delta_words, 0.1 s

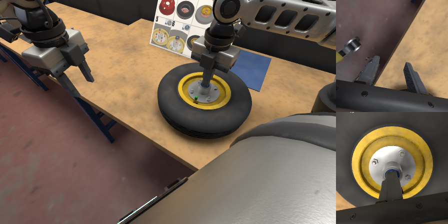R 122 303 341, 0 100 0, 79 0 -62, 0. L -234 263 283, 0 100 0, 30 0 95, 50. Base. Head -32 54. Camera 415, 0 81 59, 100 0 0

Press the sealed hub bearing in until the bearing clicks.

R up 2 tipaway 0 L away 1 tipaway 0 B500500500
